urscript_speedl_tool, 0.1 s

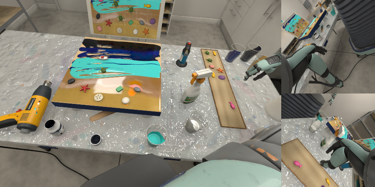R 491 421 378, -1 100 0, -100 -1 -5, 17, tips 13 18 104, 13 61 105, 5 36 63. L -564 509 -91, 6 100 -5, -66 0 -75, 81, tips 13 16 100, 18 -95 101, 3 -95 102. Base. Head -25 50. Camera 611, 4 83 56, 100 -5 0

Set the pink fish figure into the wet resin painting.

speedl(in_tool([0.073, -0.043, 0.214, 0.00, -0.04, -0.14]), a=5) # right
rq_move(199) # right
set_thumb([0.000, 0.000, 0.000]) # right
set_index([0.000, 0.000, 0.000]) # right
set_middle([0.000, 0.000, 0.000]) # right
speedl(in_tool([0.000, 0.000, 0.000, 0.00, 0.00, 0.00]), a=5) # left
rq_move(0) # left
set_thumb([0.000, 0.000, 0.000]) # left
set_index([0.000, 0.000, 0.000]) # left
set_middle([0.000, 0.000, 0.000]) # left
set_base([0.000, 0.000, 0.00])
set_head([0.00, 0.00])
